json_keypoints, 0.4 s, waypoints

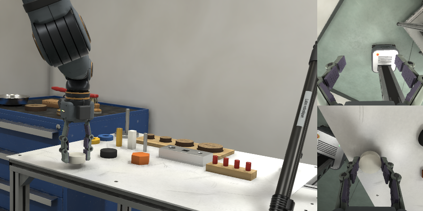R 415 -372 34, 0 0 -100, 42 -91 0, 48. L 532 216 163, 0 0 -100, 0 -100 0, 106. Camera -722 -364 326, 97 -19 -13, -19 -98 5
{"right": {"points": [415.3, -371.8, 154.0, 400.5, -340.5, 34.1, 429.4, -402.5, 33.9]}, "left": {"points": [532.3, 216.0, 283.1, 532.0, 153.3, 162.9, 532.1, 279.3, 163.2]}}

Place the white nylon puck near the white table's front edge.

{"right": {"points": [420.7, -352.7, 141.7, 410.1, -328.9, 21.7, 432.1, -376.1, 21.7]}, "left": {"points": [532.2, 216.1, 283.1, 532.0, 153.3, 163.0, 532.1, 279.3, 163.2]}}
